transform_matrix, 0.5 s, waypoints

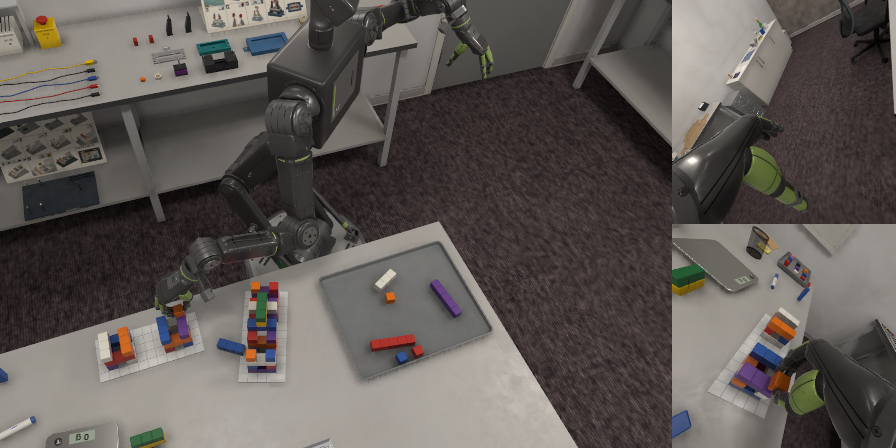R -64 -658 108, 2 -2 -100, -72 -70 0, 19, tips 15 29 124, 24 63 126, 7 64 125, -10 43 56, -22 42 51. L 367 344 367, 0 0 -100, -100 0 0, 96, tips 15 12 123, 21 -106 124, 4 -106 125, -13 -107 122, -28 -104 102. Base. Camera 542 -1142 1469, -21 55 -81, 90 42 6
right matrix: 0.697 -0.717 0.019 -0.064 -0.717 -0.697 -0.018 -0.658 0.026 -0.001 -1.000 0.108; gripper: 0.019; thumb: 0.015 0.029 0.124; index: 0.024 0.063 0.126; middle: 0.007 0.064 0.125; ring: -0.010 0.043 0.056; little: -0.022 0.042 0.051
left matrix: 0.000 -1.000 -0.001 0.367 -1.000 0.000 -0.001 0.344 0.001 0.001 -1.000 0.367; gripper: 0.096; thumb: 0.015 0.012 0.123; index: 0.021 -0.106 0.124; middle: 0.004 -0.106 0.125; ring: -0.013 -0.107 0.122; little: -0.028 -0.104 0.102
base: 0.000 0.000 0.000

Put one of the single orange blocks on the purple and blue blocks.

right matrix: 0.697 -0.716 0.020 -0.064 -0.716 -0.698 -0.021 -0.658 0.029 0.001 -1.000 0.098; gripper: 0.006; thumb: 0.016 0.033 0.123; index: 0.023 0.061 0.125; middle: 0.007 0.062 0.125; little: -0.021 0.041 0.052
